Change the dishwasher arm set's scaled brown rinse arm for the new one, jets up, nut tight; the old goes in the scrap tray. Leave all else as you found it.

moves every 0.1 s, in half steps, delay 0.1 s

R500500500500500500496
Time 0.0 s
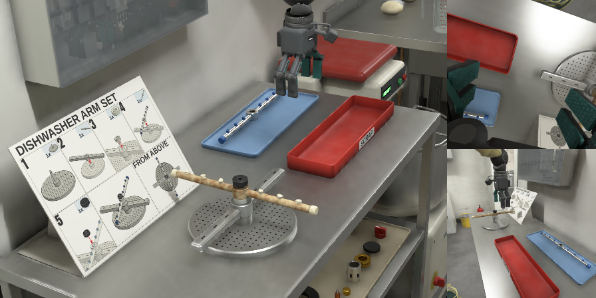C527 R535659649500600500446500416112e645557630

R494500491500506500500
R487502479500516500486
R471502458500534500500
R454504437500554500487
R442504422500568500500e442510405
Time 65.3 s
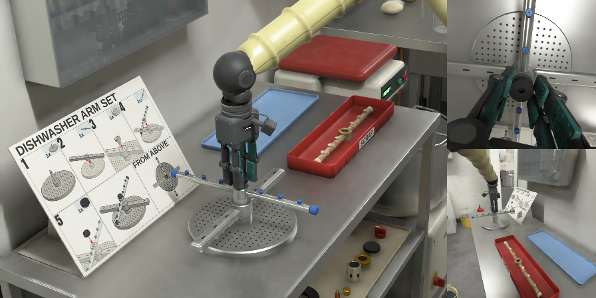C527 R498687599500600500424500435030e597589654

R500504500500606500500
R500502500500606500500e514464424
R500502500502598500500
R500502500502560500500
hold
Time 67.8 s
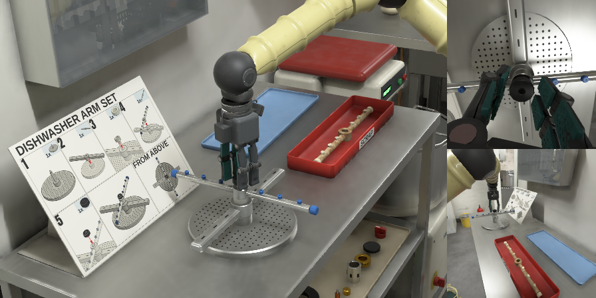C527 R498686599500600500566500425043e590610674

R500500500502390500500e482552527
R500500500502390500500
R500500500500392500500e486542520
R501500498500394500500e486546520
R500502500500396500500
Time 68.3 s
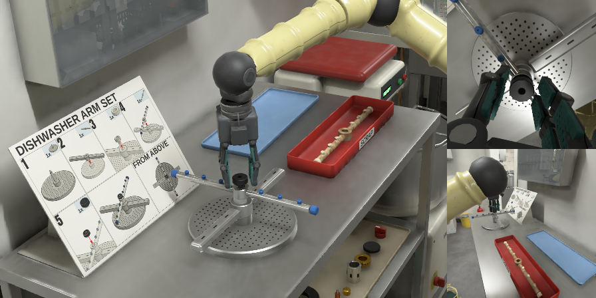C527 R498686599500600500598500519043e586623681

R500502500500396500500e487540514
R501500498500394500500
R500502500500394500500e486540510
R500500500500394500500e486540510
R500500500500422500500
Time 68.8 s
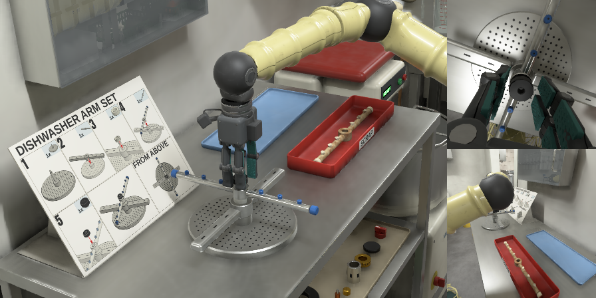C527 R498687599500600500538500592043e582633685

R500500500500464500500
R500500498
R500500498500500500460
R500500500502502500460
R500500500502502500460
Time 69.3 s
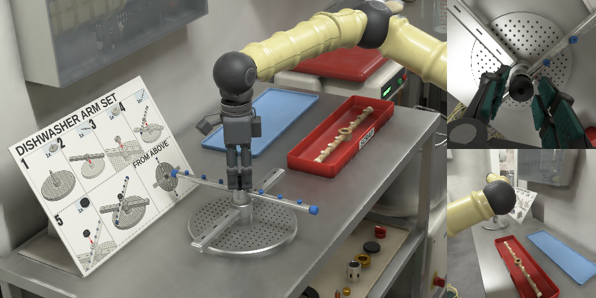C527 R498687599500600500503500600043e581637686

R500500500500500500468
hold
R500500500500528500500e501496498
R500500500500572500500e507482496
R500500500500598500500
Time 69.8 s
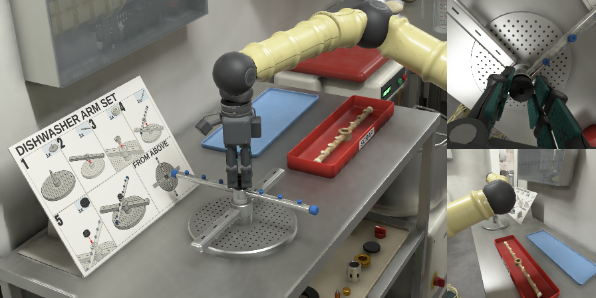C527 R498687599500600500511500599031e581636685

R500500500500604500500e512464491
R500500500500606500500e510466489
R500500500500606500500e511462487
R500500500500606500500e513458485
R500500500500606500500e512458483
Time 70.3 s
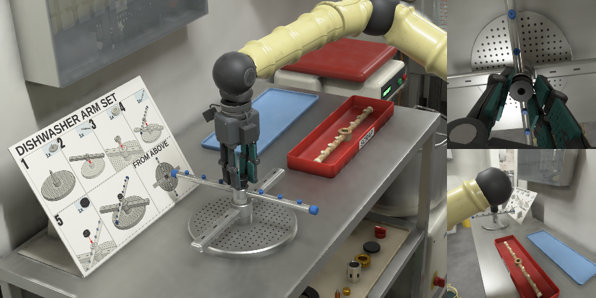C527 R498687599500600500588500548031e584627682

R500500500500606500500e514456480
R500500500500608500500e513456478
R500500498502612500500e514454474
R500500498502612500500
R500500498500610500500e515450468
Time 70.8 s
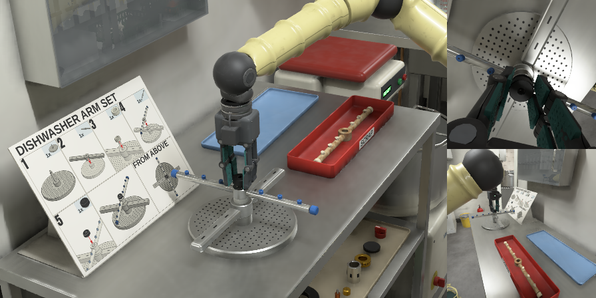C527 R498687599500600500587500450031e588615677

R500500498500610500500e515452468
R500500498500612500500e515452461
R500500498500612500500
R500502498500612500500e517450453
R500502500500610500500
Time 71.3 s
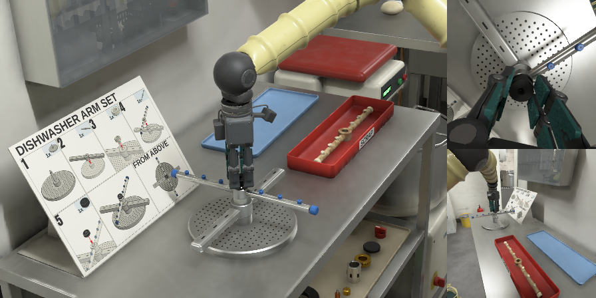C527 R498687599500600500500500400031e593601667

R500502500500610500500e516452447
R500502500500612500500
R500502500500612500500e515454437
R500502500500610500500
R500502500500610500500e515458426
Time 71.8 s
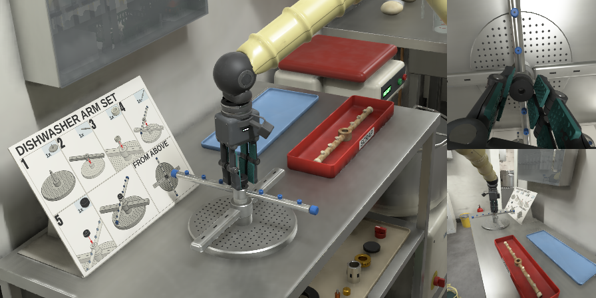C527 R498687599500600500413500450031e597588652

R500500500502612500500
R500500500502612500500e514464414
R500500500502610500500
R500500500500596500500e510476421
R500500500502556500500
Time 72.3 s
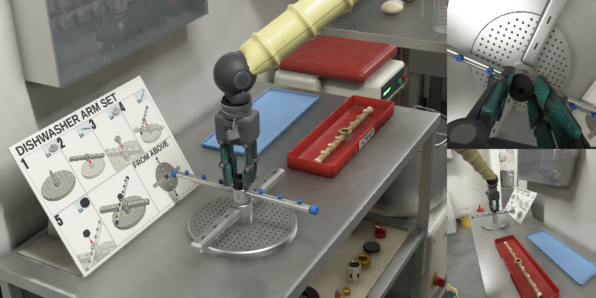C527 R498687599500600500413500550031e602577630

hold
hold
R500500500500500500514
R500500500500500500512
hold
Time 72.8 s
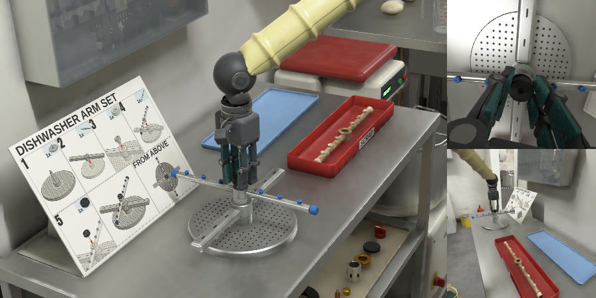C527 R498687599500600500428500570031e602575624

hold
R502498500500498500500
R502500500500466500500
R500500500500422500500e489520566
R499500502500396498500
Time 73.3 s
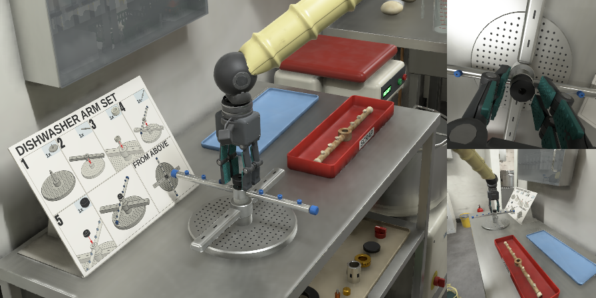C527 R498687599500600500417500556043e602576626

R499500502500390500500e483536589
R500500498500388500500
R501500498500388500500e482544578
R500502500500390500500
R500500500500390500500e482550570
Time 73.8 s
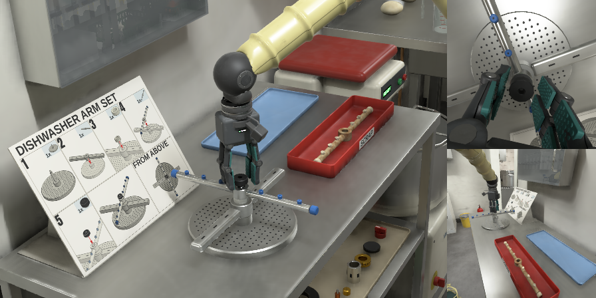C527 R498687599500600500410500456043e598585649

R500498498500390500500
R500500500500390498500e480552561
R500502500500388498500
R500502500500388500500e481554550
R500500498500390500500
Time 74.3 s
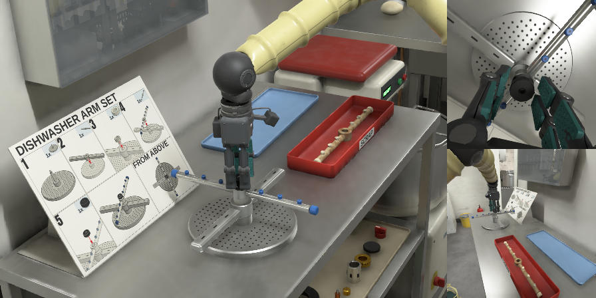C527 R498687599500600500493500400043e593599665

R500500500500390500500e483554541
R500500500500390500500
R500502500500390500500e482552535
R500500500500388500500
R500502500500388500500e484550527
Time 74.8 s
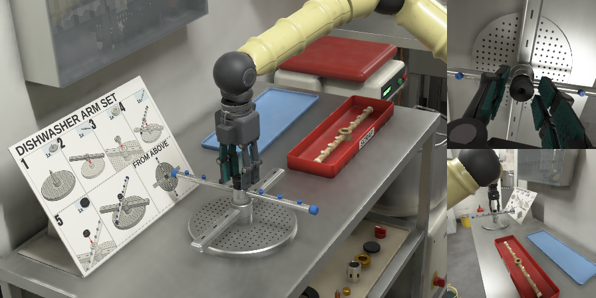C527 R498687599500600500583500444043e589613676

R501502498500390500500
R501502498500394500500e484546520
R500500498500394500500
R500500500500394500500e485544516
R500500500500394500500
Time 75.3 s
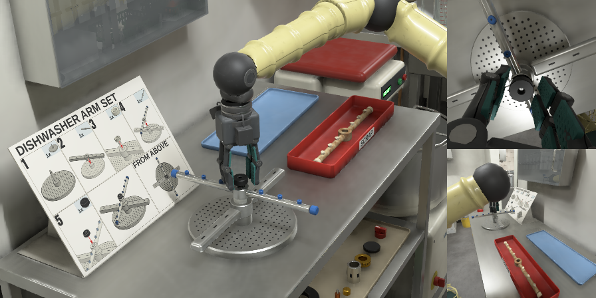C527 R498687599500600500591500541043e585625682

R500500500500394500500e486540512
R500500500500414500500
R500502498500456500500
hold
hold
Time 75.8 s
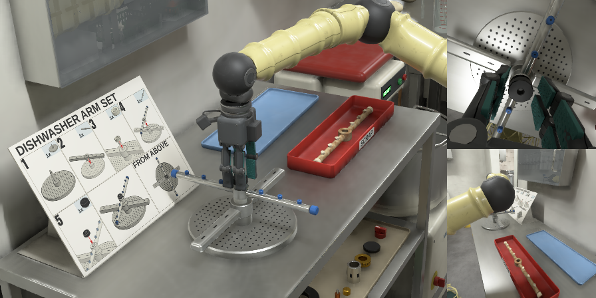C527 R498687599500600500543500590043e582633685

R500500500500502500460
R500500500500502500460
R502498500500500500463
hold
R502498500500520500500e502498500
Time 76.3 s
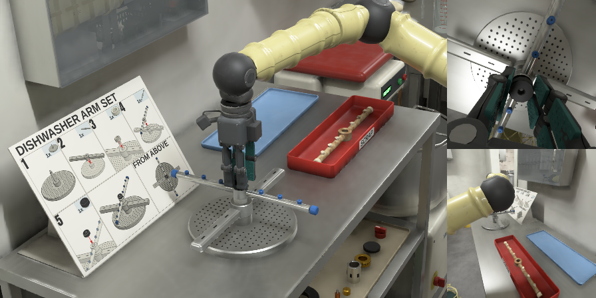C527 R498687599500600500544500590030e582633685

R502498500500562500500e505484495
R502498500502594500500
R502498500502606500500e511460487
R501500498500606500500
R500500498500606500500e512458483
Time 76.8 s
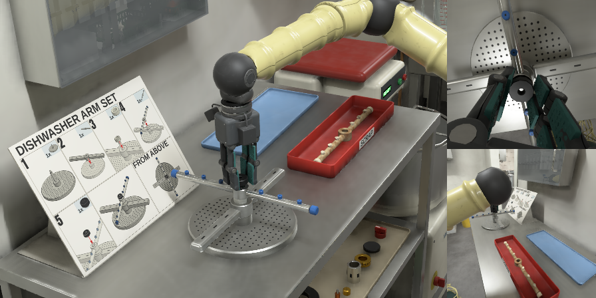C527 R498687599500600500591500541030e584628683

R500500498502606500500e512460481
R500500500500606500500
R500498500500608500500e515454476
R500500500500610500500
R500500500500610500500e515452470
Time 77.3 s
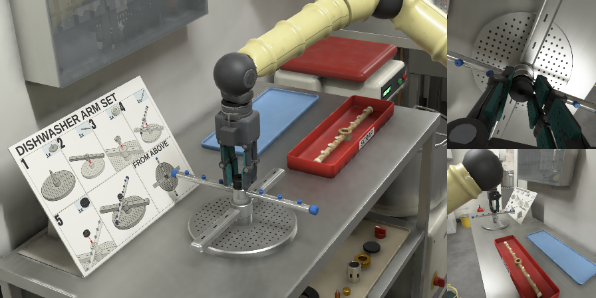C527 R498687599500600500583500444030e588616678

R500500500500610498500
R500498500500610498500e514452464
R498498500500612498500e513452462
R498498499500612498500e514452457
R500498500500612500500
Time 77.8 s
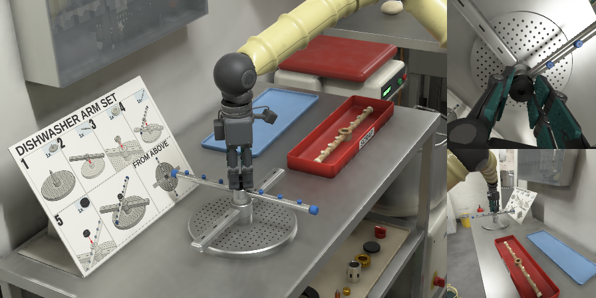C527 R498687599500600500494500400030e592603669

R500498500500612500500e518450448
R500498500500610500500
R498498500500610500500e518452438
R500498500500612500500e517454434
R500500500500612500500
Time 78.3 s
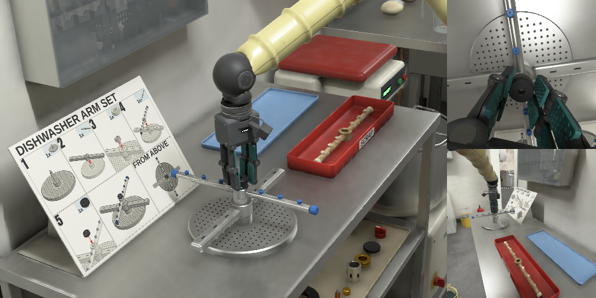C527 R498687599500600500411500455030e597589654

R500500500502612500500e516458422
R500500500502610500500
R500500500502610500500e516464414
R500498500502604500500
R500498500502566500500
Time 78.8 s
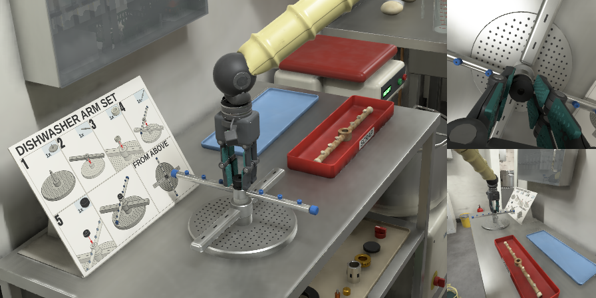C527 R498687599500600499416500555030e601578633

hold
hold
hold
R500498500500500500515
R500498500500500500513
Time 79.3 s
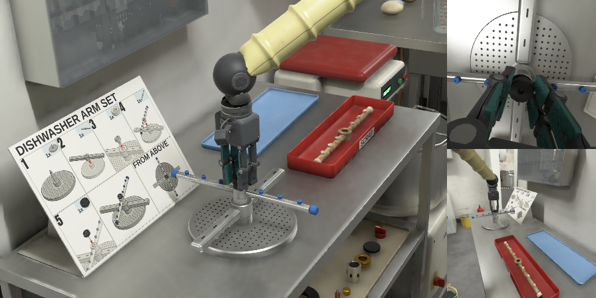C527 R498687599500600500428500570030e602576625

hold
hold
R500500500502474500500e496508526
R502500500500430500500
R500502500500400500500e487530581
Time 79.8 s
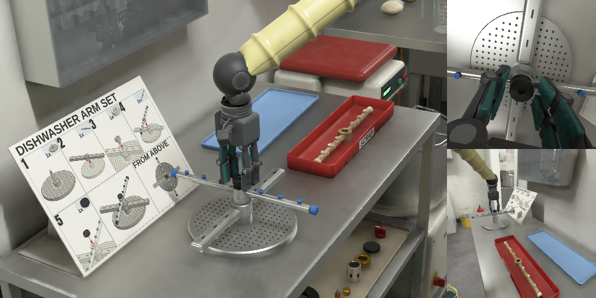C527 R498687599500600500419500558043e602576628

R500502502500390500500
R500500500500388500500e483540582
R500500500500388500500
R500500500500390500500e481548573
R500500498500390498500
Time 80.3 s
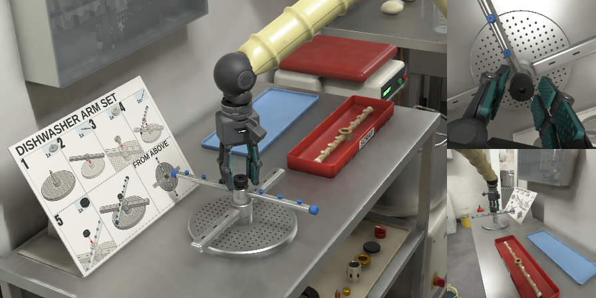C527 R498687599500600500408500460043e598586649

R500500500500390498500e479552565
R500500500500390500500
R500500500500388500500e482552554
R500500498500388500500
R500502498500390500500e480556546
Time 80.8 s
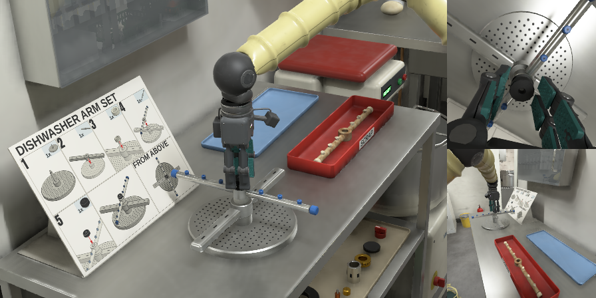C527 R498687599500600500489500401043e593599666

R500500498500390500500
R500502500500390500500e482552535
R500500500500390500500
R502500500500390500500e484550529
R502500500500392500500
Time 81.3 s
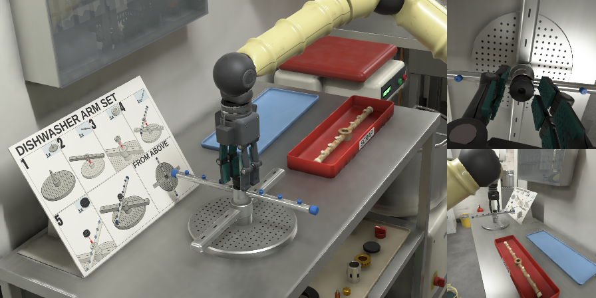C527 R498687599500600500580500440043e589613676

R500502500500394500500e483548523
R500500500500394500500
R500502500500394500500e483544516
R500500498500394500500e485544514
R500502498500394500500e484542512
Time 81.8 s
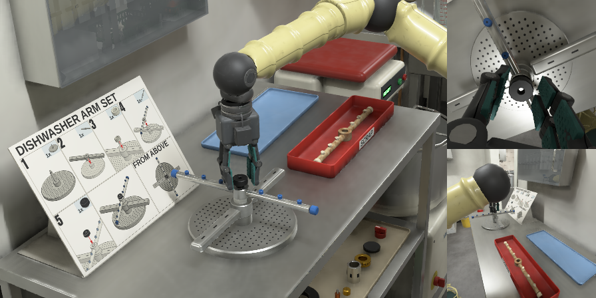C527 R498687599500600500593500536043e585625682

R500500498500394500500e486538510
R500500500500406500500
R500502500500444500500e493520504
hold
R500500498500498500500
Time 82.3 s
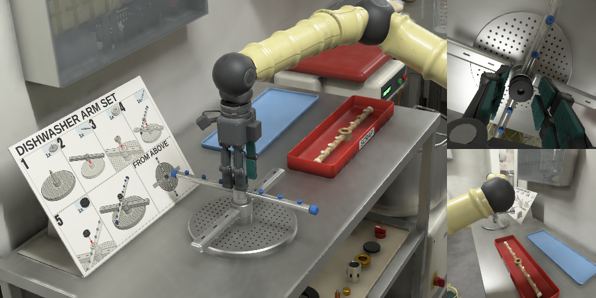C527 R498687599500600500544500590043e582634685

R500500500500500500460
R500500500500500500460
R502500500500500500460
R502500500500500500469
R502500500500510500500
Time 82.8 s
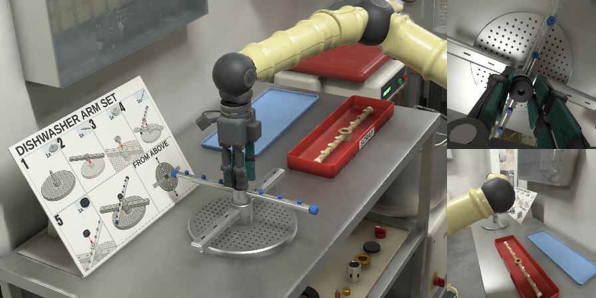C527 R498687599500600500544500590031e582634685

R502500500500548500500e505484495
R502500500502588500500e508472492
R502500500502604500500
R502500500500606500500e514460488
R502500500500608500500e511462485
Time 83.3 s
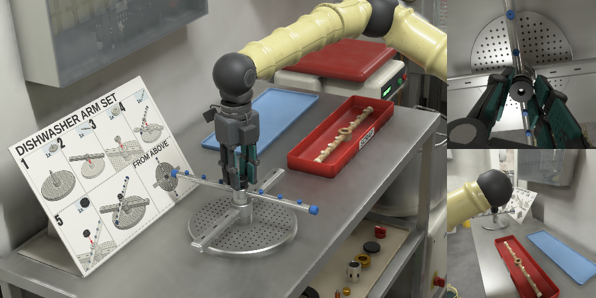C527 R498687599500600500589500546030e584629683

R500500498500608500500
R500500498500606500500e513456478
R500500498500606500500e511460479
R500500498500608500500
R500500498500610500500e514452472
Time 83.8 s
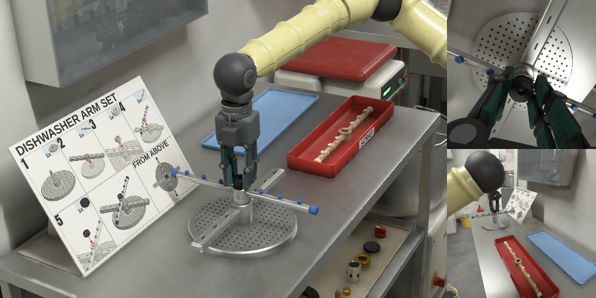C527 R498687599500600500586500450030e587618679

R500500498500610500500
R498502499500610500500e514454466
R498502499500612500500
R498500499500612500500e515452459
R498500499500610500500
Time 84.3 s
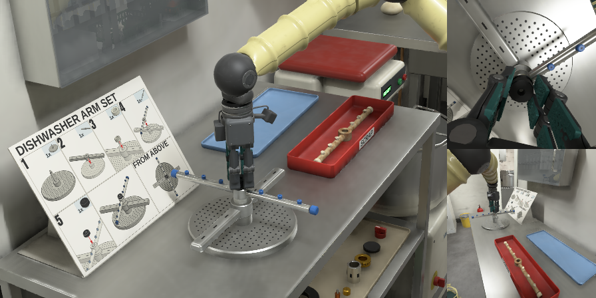C527 R498687599500600500500500400030e592604670

R498500499500610500500e517450451
R498500499500612500500
R498500500500612500500e516450440
R498500500502612500500
R500500500502612500500e516454432
